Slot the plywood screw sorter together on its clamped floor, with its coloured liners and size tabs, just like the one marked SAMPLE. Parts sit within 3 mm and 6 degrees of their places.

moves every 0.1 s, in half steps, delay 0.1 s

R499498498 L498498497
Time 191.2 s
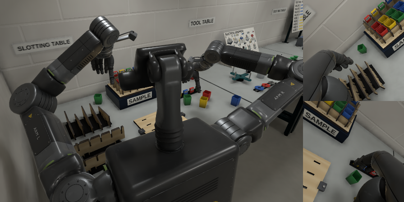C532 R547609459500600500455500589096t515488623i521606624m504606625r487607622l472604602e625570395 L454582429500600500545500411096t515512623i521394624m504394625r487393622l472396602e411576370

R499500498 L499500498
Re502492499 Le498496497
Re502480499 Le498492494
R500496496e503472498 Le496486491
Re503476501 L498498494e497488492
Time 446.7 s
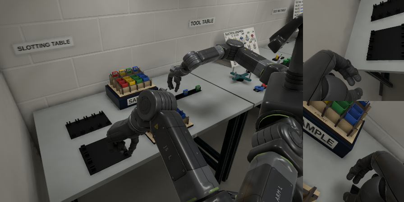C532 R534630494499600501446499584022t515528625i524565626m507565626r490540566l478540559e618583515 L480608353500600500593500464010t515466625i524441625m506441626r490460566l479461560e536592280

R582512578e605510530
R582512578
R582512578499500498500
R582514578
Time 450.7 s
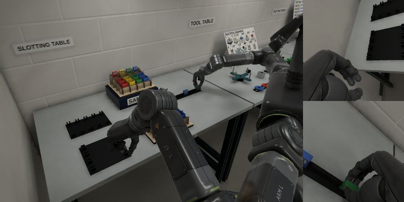C532 R575648535500600500444500583008t515535624i524558626m507558625r490540562l479540556e669594518 L480608353500600500593500464010t515466625i524441625m506441626r490460566l479461560e536592280

R493444493t501513496r500500497l500500498
R481442479
R461448458i499492497r500501497l500501498
R440458441
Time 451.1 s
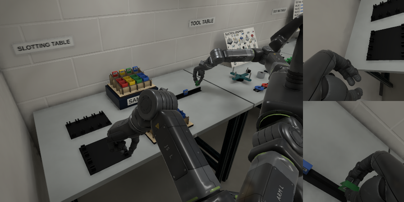C532 R570636529499600500444500583008t514534624i524557626m507557625r490540558l479540553e665591519 L480608353500600500593500464010t515466625i524441625m506441626r490460566l479461560e536592280

R427468428e413476513
R422474420500502500500r500501499l500501498e401474509
R421478418e394474502
R420480416e389474493
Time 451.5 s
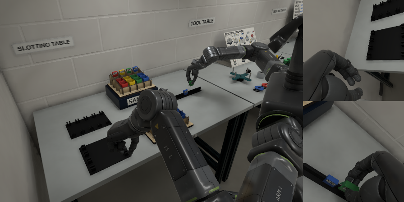C532 R556631515500600500445500584008t514534624i524556626m507557625r490541557l478541551e646586520 L480608353500600500593500464010t515466625i524441625m506441626r490460566l479461560e536592280

R420482416r499501499e389474486
R422482417e392478480
R421482418501500502500e391480471
R420478416
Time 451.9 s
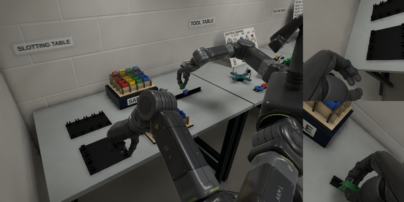C532 R540628498500600500445500584008t514534624i524556626m507557625r490542556l478542551e623581516 L480609353500600500593500464010t515466625i524441625m506441626r490460566l479461560e536592280

R420480416
R422480417
R423480418e400482438
R422482417501500502500e405480430
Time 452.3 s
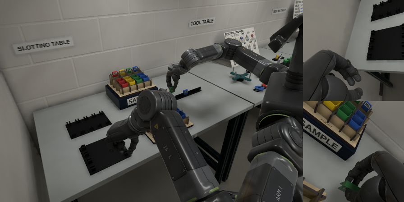C532 R523624481499600500445499584008t514534624i524556626m507557625r490542556l478542551e602578506 L480609353500600500593500464010t515466625i524441625m506441626r490460566l479461560e536592280

R426490422t503514495r500501500
R431504426501500502500
R448524445
R475538473
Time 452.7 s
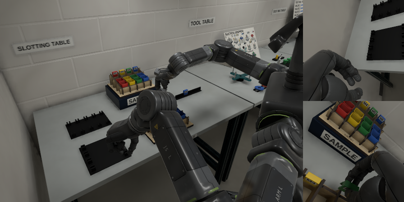C532 R508626465500600501446499584007t515534624i524557626m507557625r490543556l478542551e586578493 L479609353500600500593500464010t515466625i524441625m506441626r490460566l479461560e536591280

R497536495
R506518501
R506504501
hold
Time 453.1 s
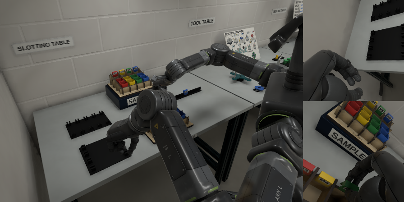C532 R508630465499600501446498584007t515534624i524557626m507557625r490543556l478542551e585581492 L480608353500600500593500464010t515466625i524441625m506441626r490460566l479461560e536591280

hold
hold
hold
R504498502
R505498504
